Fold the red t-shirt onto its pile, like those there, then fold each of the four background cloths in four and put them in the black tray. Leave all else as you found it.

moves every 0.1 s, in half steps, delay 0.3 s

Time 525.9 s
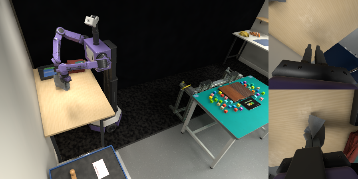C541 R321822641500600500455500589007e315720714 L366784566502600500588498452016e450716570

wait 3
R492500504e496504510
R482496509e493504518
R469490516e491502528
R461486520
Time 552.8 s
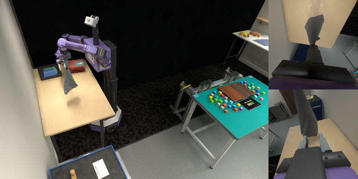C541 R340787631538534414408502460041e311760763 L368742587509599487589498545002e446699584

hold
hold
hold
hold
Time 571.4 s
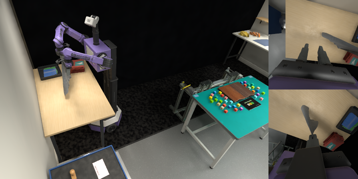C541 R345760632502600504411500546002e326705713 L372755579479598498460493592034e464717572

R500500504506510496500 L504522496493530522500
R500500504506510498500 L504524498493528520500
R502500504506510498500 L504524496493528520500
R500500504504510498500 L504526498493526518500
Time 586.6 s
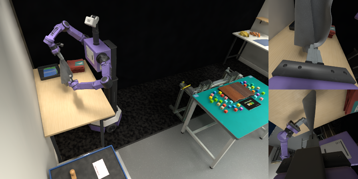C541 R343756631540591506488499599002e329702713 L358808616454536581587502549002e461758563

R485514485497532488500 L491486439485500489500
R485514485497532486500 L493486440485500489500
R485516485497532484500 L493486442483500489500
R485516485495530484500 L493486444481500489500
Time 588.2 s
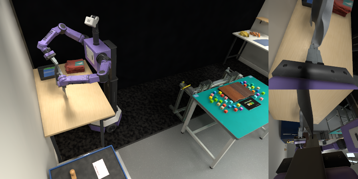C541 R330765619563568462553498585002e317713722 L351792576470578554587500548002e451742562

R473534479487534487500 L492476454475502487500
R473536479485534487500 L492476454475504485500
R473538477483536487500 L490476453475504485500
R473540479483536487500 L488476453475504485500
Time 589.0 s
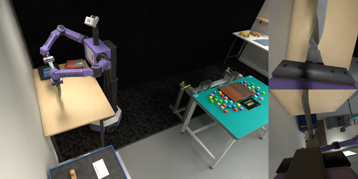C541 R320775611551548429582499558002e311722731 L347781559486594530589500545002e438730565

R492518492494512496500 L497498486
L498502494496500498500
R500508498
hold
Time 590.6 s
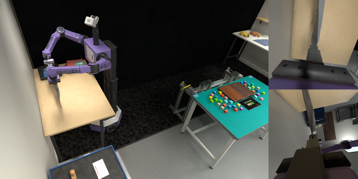C541 R317778608543541419589498546002e309728734 L346778555491597521590499544002e433726567

hold
hold
hold
hold
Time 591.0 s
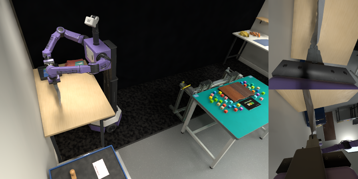C541 R317778608543541419589498546002e309728734 L346778555491597521590499544002e433726567

hold
hold
hold
hold
R508512504 L510512502
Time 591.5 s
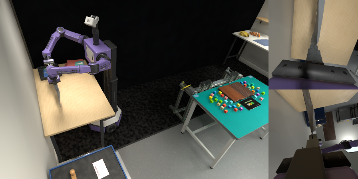C541 R317778608543541419589498546002e309728734 L346778555491597521590499544002e433726567

R515518511500500502500 L520520507
R527526519 L531528512502500498500
R535532526498500504500 L541534516502500496500
R544540532498500506500 L551538521502500494500
R550544537496500506500 L557542523502500492500
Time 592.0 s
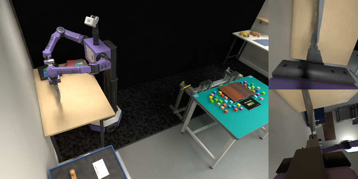C541 R318779609543541419589498546002e309728735 L348780556491597520590499545002e436727566

R558542539496500506500 L563542527504502492500
R562540539496500506500 L565538531506502492500
R566536537496500508500 L564536533506500492500
R566534537496500510500 L566534533506500490500
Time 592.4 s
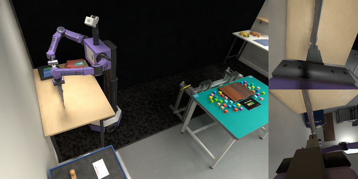C541 R326785615541541419589502546002e308731741 L357785559494597522589495545002e444729565

R566534537496500510500 L566534535507500488500
R564534537496500510500 L568532535507500488500
R564536537496500510500 L566534535505500488500
R562536537495500512500 L564536533505500488500
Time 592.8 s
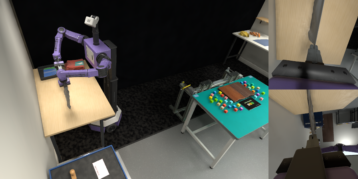C541 R337790621539540417589508546002e308734747 L368791565499597525589490544002e454732564

R560542535495500512500 L562542533507500488500
R558548533495500512500 L561548531507500488500
R557552531494500510500 L559554531507500486500
R555554531494500510500 L557556529507500486500
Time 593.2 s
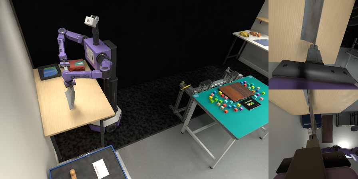C541 R349796627537540416588515545002e308740751 L380796571505596528588483544002e462736564

R554556533493500512500e500560508 L557556529507500486500e516514503
R554558533493500514500 L555556527507500488500e526528503
R554558533493500514500 L555554529507500486500e524528503
R554556533493500514500 L557554529509500486500e526528505
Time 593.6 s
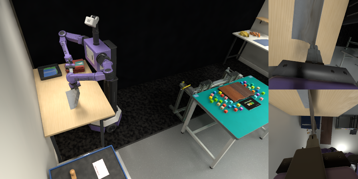C541 R359804632534539415587522545002e307751753 L390805576512594531587475543002e467740565

R554554533493500514500 L557550531509500484500
R556554535493500516500 L555550531509500484500
R552550533493500516500 L553546529509500484500
R547544528493500514500 L547542526507500486500
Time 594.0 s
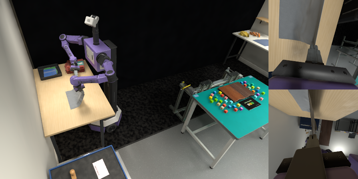C541 R368812638531538413584531544002e308762753 L400814581519591536584466541002e472745565

R537536522493500512500 L539534520507500488500
R529530517496500508500 L529528515504500490500
R517522511 L518518509
R508514506500500502500
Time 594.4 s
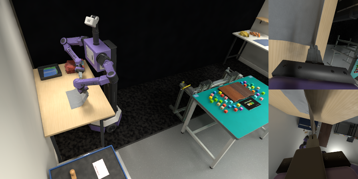C541 R377819643527537411581540542002e310771753 L408821586527588540581457540002e474747566

hold
hold
hold
R490510496500500502500 L492508494500500498500
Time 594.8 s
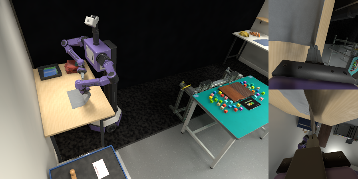C541 R381822645527536411580543541002e311774753 L411823588530586541580454539002e475748566

R479512489498500504500 L483512489502500498500
R465516482 L469516482502500496500
R455520478498500506500 L457522478504500494500
R449528475498500508500 L449526473504500494500
R445534475498500508500 L445532471504500494500
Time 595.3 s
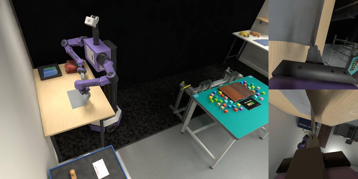C541 R379822643526536410580545541002e311773753 L410824587531586542579453539002e470746565

R445540475498502508500 L443538469502500494500
R445544475500504508500 L443544471502500496500
R445546473502504510500 L445548471502500496500
R447548473504504508500 L447550469502500496500
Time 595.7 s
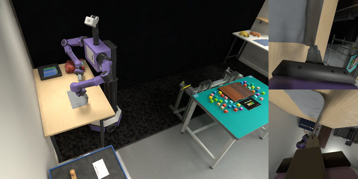C541 R370826639525535410578548540002e311774753 L401827582535583544577448537002e455743562

R449550471506506508500 L449550469502500496500
R449550473506506508500 L449552471502500496500
R449550475508506508500 L447552471502500496500
R447550477508506506500 L447550471502500494500
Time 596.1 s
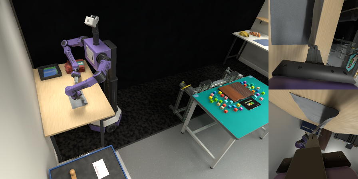C541 R361833634521537410576552539002e311775751 L392835577538581545575445536002e441746562

R449550475510506504500 L447550471504500494500
R451548476510506504500 L449550469504500492500
R455544478510506502500 L455548472504500492500
R461540480510506502500 L459546476502500494500
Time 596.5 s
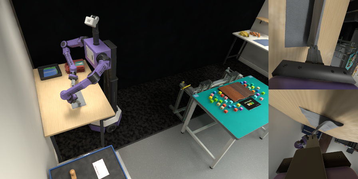C541 R352841630517541411575553539002e310776746 L383843573540579546573442535002e426752565

R469534484508506502500 L467538482502500494500
R477526489506506502500 L475530487
R484518495 L484520491
hold
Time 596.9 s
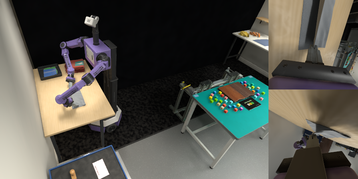C541 R345847626514546412576552539002e310776741 L375850568544575549570437534002e414761571

hold
R498506502502500500500
hold
hold
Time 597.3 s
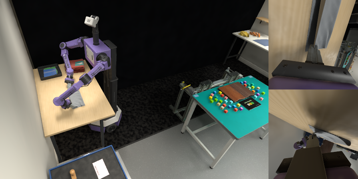C541 R343849625512548413576552539002e310777740 L372852567545575549569436533002e411764573

hold
R500508502500500500514 L502506500500500500514
hold
R500506500
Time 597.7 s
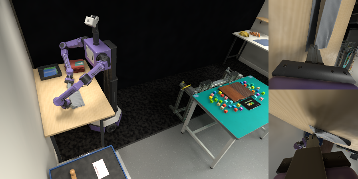C541 R342849624512548413576551539002e310776739 L372852567545575549570436533002e411764573

hold
hold
hold
R485494513504502498500 L489492489498500506500
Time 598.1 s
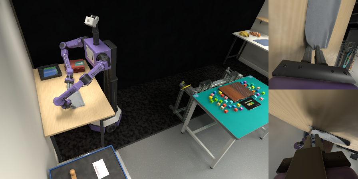C541 R342849625512548413576551539016e310776740 L372852567545575549570436533016e411764573

R471482525508502494500 L479480481493500512500
R465470528514502491500 L475468477489500517500
R471466523521500489500 L481464481487500521500
R481460517529496487500 L487458485485500527500
R487460513533494488500 L491458488485500529500
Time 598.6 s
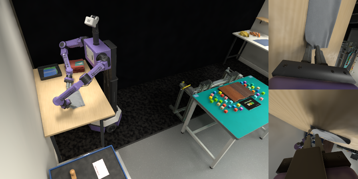C541 R339847627512551415578549540016e308770742 L370850565542578547572440535016e412760571

R492472510526496491500 L494470494489500521500
hold
hold
hold
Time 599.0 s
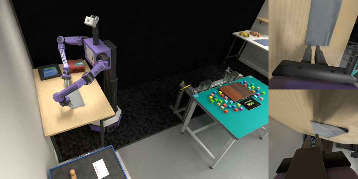C541 R336840630518562424580536548016e305749735 L368841562529587540580456539016e423751566

hold
hold
Re500506504
Re500514510
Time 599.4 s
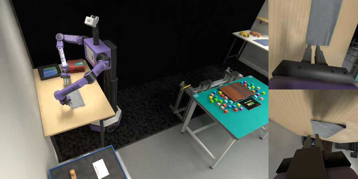C541 R335839631519565426580533550016e305747734 L367840563526588539582458540016e424751566

Re499522516
Re499524520
hold
Re499520516
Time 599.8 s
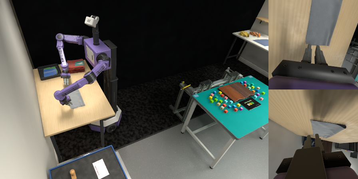C541 R336839631519565427580533550016e305748735 L368840562526588539582458540016e424751566

Re501524520 Le502504498
Re501526524
Re503530520
Re503530524
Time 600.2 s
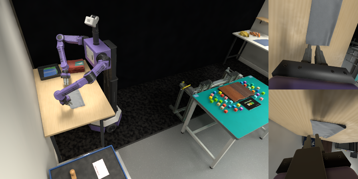C541 R336839631519565427580533550016e305752738 L367840562527588539582458540016e424751566

Re505536528
Re507540530
Re510550531
Re512552533
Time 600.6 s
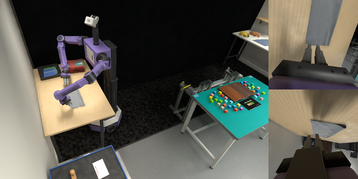C541 R336839631519565427580533550016e306757742 L367840563527588539582458540016e424751565

R500506500e516556533
Re520560533
Re524564533
Re526564531
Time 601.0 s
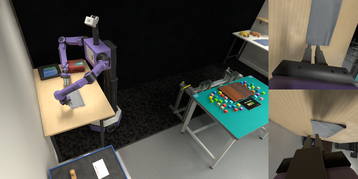C541 R336839631519565427580533550016e308766748 L367840562527588539582458540016e424751565

R500506500500500500538e529562527
R500504498502496502500e519542513 L500502498498500502500
R502502494506492502500e506518494 L500496496498498504500
R508496490512486505500 L502488494494498506500
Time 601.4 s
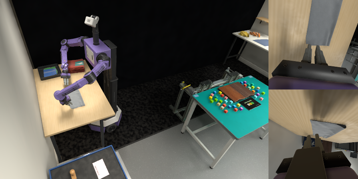C541 R336839631519565427580533550016e312777753 L367840562527588539582458540016e424751565

R513492487518482507500 L504484492492496508500
R515490483522476509500 L504478490490496509500
R519488481526472509500 L507472488488494509500
R519488479526470509500 L507468486488494509500
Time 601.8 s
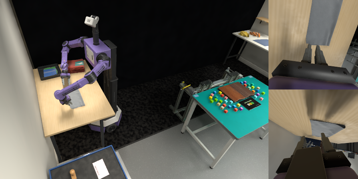C541 R337838630522569431577532556054e312778750 L368838562524590537582461542016e427749564

R521488479526470509500 L507466486488494509500
R519490479523470511500 L507466486488494509500
R521490479523472511500 L507464484488492509500
R523494479521472511500 L507464484488492507500
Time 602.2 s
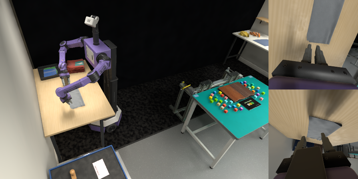C541 R340836627528579446564526572054e308773738 L369832560517594531583469547016e434745563

R523494477519472511500 L509464482490492507500
R523498477517472511500 L509462482490492505500
R523500477513474511500 L511462481490492505500
R523502477511474513500 L511460481490492503500
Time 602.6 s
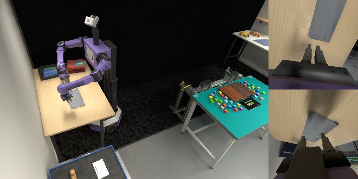C541 R344834623531588463549519585054e308767724 L370824557511596524582478553016e442741562

R523504477509474514500 L513460483490492503500
R525506477509474514500 L513460483492492502500
R525508477509474514500 L515460483492492502500
R525510477507474514500 L515460481492490502500
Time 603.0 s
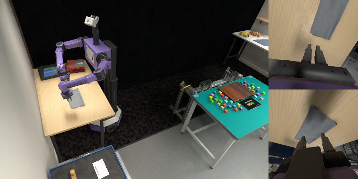C541 R349833619530592476533514593054e310763713 L372816554506598518580484558016e448738562

R525512475507472514500 L515458479492488502500
R525514477505470514500 L517456479492488502500
R527514477505470514500 L519454481492488502500
R527514475505470514500 L523454479492486502500
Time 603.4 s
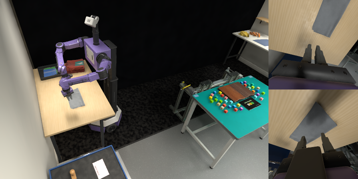C541 R353834615525596485516511598054e314760702 L375808551504599513577489563016e453735563

R527516473505468514500 L525454481494486502500
R525520473503468514500 L525454479494484502500
R527524473503466514500 L523454477494484502500
R527526475503466514500 L525454477494482500500
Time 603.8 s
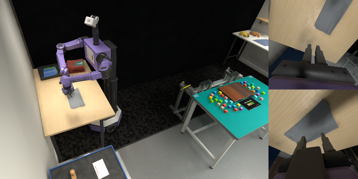C541 R358835611518598493497508600054e320758692 L378799547501600509571493570016e459734564

R529526475501464516500 L527452479494482500500
R527526479501466516500 L527456479496484498500
R525524479499470516500 L523460481496486498500
R521522483499476512500 L519468485496488498500
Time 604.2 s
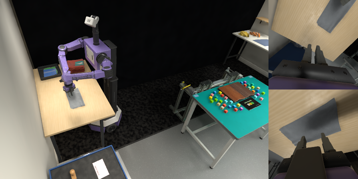C541 R363839606511599499476504597054e327757683 L383789543500600505564496577016e464733565

R517518485500480510500 L515476487498490500500
R510514491500488506500 L508486492498492500500
hold
hold
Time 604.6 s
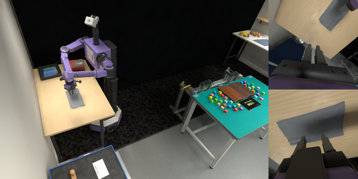C541 R367842603502600500459501591054e334757677 L387781540500600503557498582016e467732566

hold
L500506500
hold
hold
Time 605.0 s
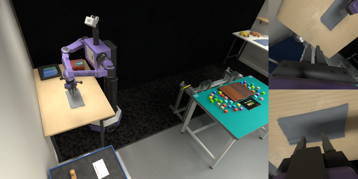C541 R368843602500600500455500589054e335757676 L388780539499600502555499584016e467732567

L502506500
hold
hold
hold
R500506500500504500500
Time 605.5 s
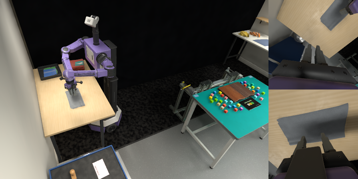C541 R368843602500600500455500590054e335757676 L388780539500600502555499583016e467732567

R500508500500508500500
R500508500500516500500
R500508500500522500500
R500508500500528500500
R500508502500532500500
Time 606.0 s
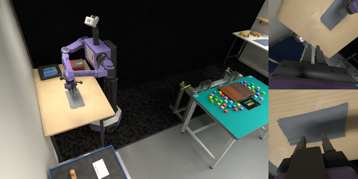C541 R368843602500600500459500591054e335757676 L388780539500600502555499583016e467732567

R500510502500534500500
R502510502500534500500
R500510500500534500500
R498508500500534500500
